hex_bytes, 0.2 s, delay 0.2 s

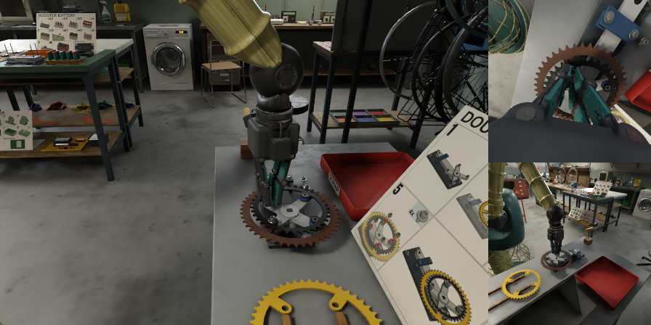R 52 347 511, 0 100 -1, 97 0 24, 9. Base. Camera 1312, 0 48 87, 100 0 0

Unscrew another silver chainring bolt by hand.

8108507FF81480A25AF19800800800
